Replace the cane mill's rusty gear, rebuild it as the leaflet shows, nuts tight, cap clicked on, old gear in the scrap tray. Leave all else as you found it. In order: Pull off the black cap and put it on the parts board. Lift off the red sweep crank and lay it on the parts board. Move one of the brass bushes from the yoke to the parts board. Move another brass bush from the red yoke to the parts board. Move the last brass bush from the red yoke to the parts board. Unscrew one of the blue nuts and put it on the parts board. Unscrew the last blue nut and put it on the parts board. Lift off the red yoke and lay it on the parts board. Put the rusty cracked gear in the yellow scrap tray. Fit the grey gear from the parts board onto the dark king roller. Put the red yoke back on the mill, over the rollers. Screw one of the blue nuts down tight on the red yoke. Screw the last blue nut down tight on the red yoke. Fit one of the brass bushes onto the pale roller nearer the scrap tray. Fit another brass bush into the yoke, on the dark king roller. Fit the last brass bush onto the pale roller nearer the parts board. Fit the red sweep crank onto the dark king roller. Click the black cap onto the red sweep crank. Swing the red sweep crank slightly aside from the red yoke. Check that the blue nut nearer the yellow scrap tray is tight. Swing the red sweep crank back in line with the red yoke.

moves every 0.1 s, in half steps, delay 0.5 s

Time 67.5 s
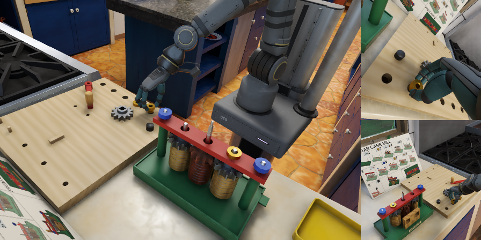C537 R490605401499600501416500446021t513523604i518556605m503557605e572515437

R500510500
R500510500
R500510500
R498508500
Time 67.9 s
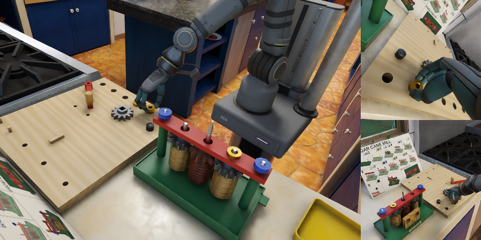C537 R490607401499600501416500446021t513523604i518556605m503557605e572515436

R498500500
hold
hold
hold
